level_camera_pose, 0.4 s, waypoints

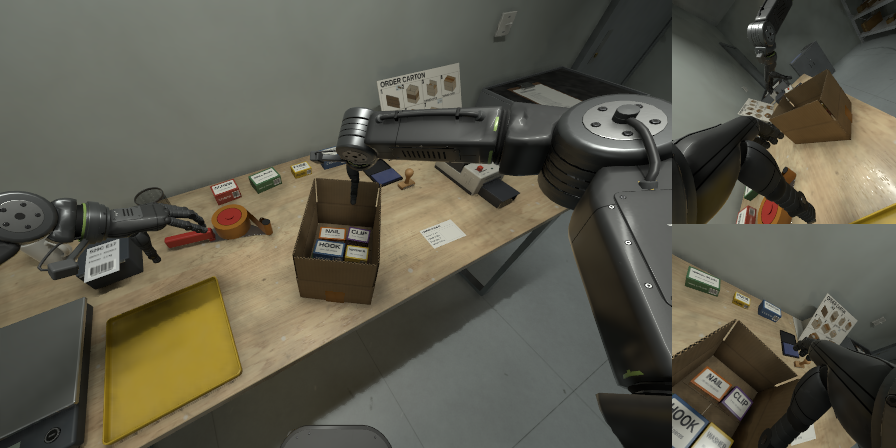R 47 408 480, 5 100 -4, 13 4 99, 81, tips 12 -31 89, 18 110 90, 3 110 90, -11 111 88, -26 105 69. L -300 406 307, 21 97 15, -79 26 -56, 81, tips 12 10 103, 18 -89 104, 3 -90 105, -10 -90 102, -23 -88 86. Base. Head 0 49. Camera 1537, 0 75 66, 100 0 0
R512602370505600496513504599081t500500500i500500500m500500500r500500500l500500500 L425601327521597515421526444081t500500500i500500500m500500500r500500500l500500500 B500500500 E500500

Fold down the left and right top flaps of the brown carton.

R513613382504599485513514598081 L425602327r500501501
